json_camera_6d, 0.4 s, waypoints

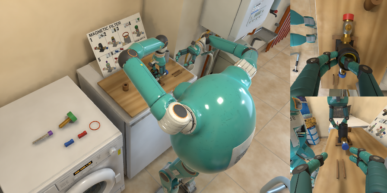R 235 -225 1536, -73 67 -17, -65 -59 47, 54, tips 0 -36 146, 12 35 147, -12 35 147. L 73 -137 1437, -5 66 75, -67 -58 46, 3, tips 0 11 145, 12 -9 146, -12 -9 146. Base. Camera 1116, 4 -66 -75
{"right": {"position": [0.235, -0.225, 1.536], "rotation": [-0.217, -0.454, -0.864, -0.653, -0.591, 0.474], "gripper": 0.054, "thumb": [0.000, -0.036, 0.146], "index": [0.012, 0.035, 0.147], "middle": [-0.012, 0.035, 0.147]}, "left": {"position": [0.073, -0.137, 1.437], "rotation": [-0.743, 0.480, -0.466, -0.667, -0.582, 0.464], "gripper": 0.003, "thumb": [0.000, 0.011, 0.145], "index": [0.012, -0.009, 0.146], "middle": [-0.012, -0.009, 0.146]}, "base": [0.000, 0.000, 0.000]}

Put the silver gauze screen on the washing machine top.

{"right": {"position": [0.236, -0.225, 1.536], "rotation": [-0.217, -0.454, -0.864, -0.653, -0.591, 0.474], "gripper": 0.055, "thumb": [0.000, -0.037, 0.146], "index": [0.012, 0.036, 0.147], "middle": [-0.012, 0.036, 0.147]}, "left": {"position": [0.075, -0.146, 1.425], "rotation": [-0.743, 0.481, -0.465, -0.667, -0.583, 0.463], "gripper": 0.000, "thumb": [0.000, -0.001, 0.140], "index": [0.012, -0.001, 0.143], "middle": [-0.012, -0.001, 0.143]}, "base": [0.000, 0.000, 0.000]}
